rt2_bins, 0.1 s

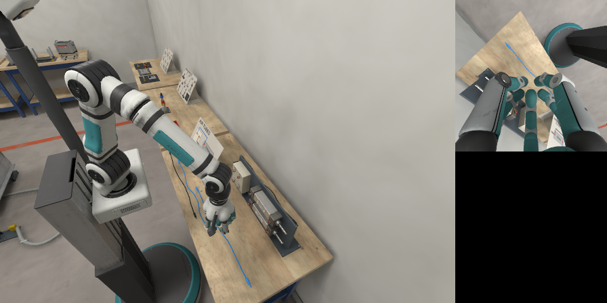R 373 -321 394, 0 0 -100, 0 100 0, 18, tips 0 -23 147, 22 -7 147, 12 16 147, 5 -7 125, -19 -7 147. Base. Camera 223 -696 1090, 33 68 -65, 90 -43 1

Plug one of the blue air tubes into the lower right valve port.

0 128 129 127 128 128 127 215 128 128 128 128 128 128 128 128 128 129 126 124 128 128 128 128 128 128
